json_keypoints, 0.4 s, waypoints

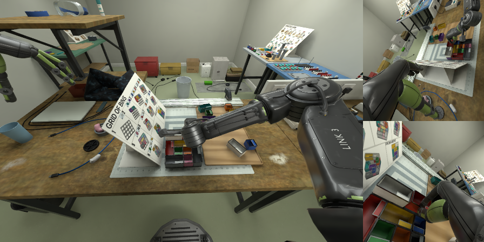R 482 -54 85, 20 -7 -98, 97 -8 21, 0, tips 15 40 124, 16 53 126, 7 44 64, -10 42 57, -22 42 52. L 396 338 387, 0 0 -100, -69 72 0, 96, tips 15 12 123, 21 -106 124, 4 -106 125, -13 -107 122, -28 -104 102. Base. Camera 105 -1 540, 72 -3 -69, -4 -100 0
{"right": {"points": [457.9, -45.4, 202.7, 472.3, -52.9, 83.3, 491.8, -54.6, 87.5], "thumb": [15.2, 39.9, 124.1], "index": [16.4, 52.5, 125.6], "middle": [6.7, 44.4, 64.4], "ring": [-10.4, 42.0, 57.4], "little": [-21.7, 41.6, 51.9]}, "left": {"points": [396.8, 337.7, 507.2, 356.2, 379.3, 387.2, 436.7, 295.7, 387.2], "thumb": [15.1, 12.0, 123.1], "index": [21.1, -105.7, 124.2], "middle": [4.0, -106.2, 125.3], "ring": [-12.5, -106.9, 121.5], "little": [-28.1, -104.4, 102.2]}, "base": [0.0, 0.0, 0.000]}

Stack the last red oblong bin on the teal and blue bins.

{"right": {"points": [456.6, -45.2, 195.7, 470.8, -52.8, 76.3, 490.3, -54.5, 80.5], "thumb": [16.0, 46.5, 122.0], "index": [17.4, 45.7, 123.2], "middle": [6.7, 44.5, 64.4], "ring": [-10.6, 42.2, 57.3], "little": [-21.1, 40.7, 52.5]}, "left": {"points": [396.8, 337.1, 507.3, 356.3, 378.8, 387.4, 436.7, 295.2, 387.2]}, "base": [0.2, -0.1, 0.000]}
